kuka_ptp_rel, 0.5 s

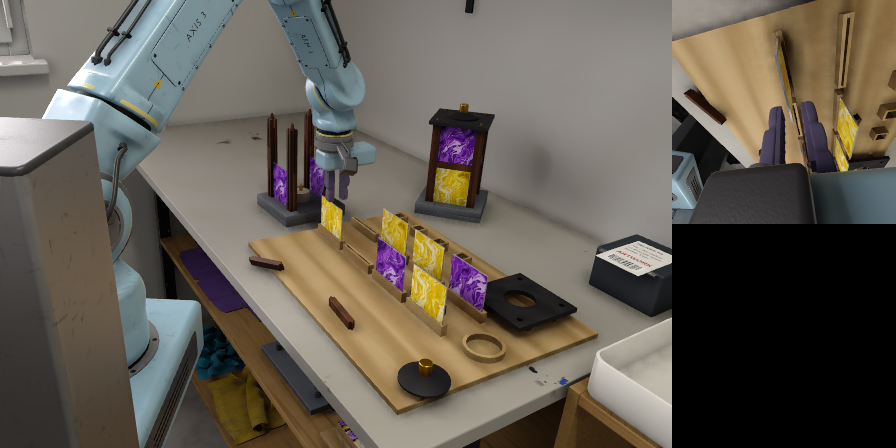R joints 34 39 2 103 -14 43 -72, 495 -276 109, 1 -1 -100, 51 -86 1, 16. Torso joints 593. Base. Camera -494 -298 504, 91 1 -42, 3 -100 3

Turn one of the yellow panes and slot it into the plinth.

PTP_REL {A1 0.11, A2 1.55, A3 -0.03, A4 -0.10, A5 0.32, A6 -1.71, A7 0.47}
